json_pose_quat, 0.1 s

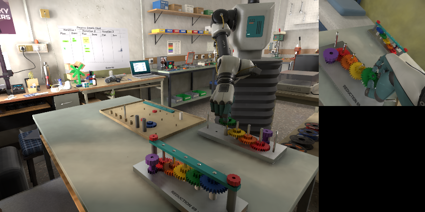R 591 -212 894, 6 6 -100, 94 -34 4, 12, tips 16 27 106, 17 65 108, 6 44 67, -10 42 60, -22 40 55. Base. Camera 1265 -348 1160, -94 -16 -30, -16 99 -3
{"arm": {"position": [0.591, -0.212, 0.894], "rotation": [0.008, -0.818, -0.573, -0.043], "gripper": 0.012, "thumb": [0.016, 0.027, 0.106], "index": [0.017, 0.065, 0.108], "middle": [0.006, 0.044, 0.067], "ring": [-0.010, 0.042, 0.060], "little": [-0.022, 0.040, 0.055]}, "base": [0.000, 0.000, 0.000]}

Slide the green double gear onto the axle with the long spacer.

{"arm": {"position": [0.592, -0.212, 0.889], "rotation": [0.009, -0.819, -0.572, -0.043], "gripper": 0.010, "thumb": [0.016, 0.028, 0.105], "index": [0.018, 0.062, 0.107], "ring": [-0.010, 0.042, 0.059], "little": [-0.021, 0.040, 0.054]}}
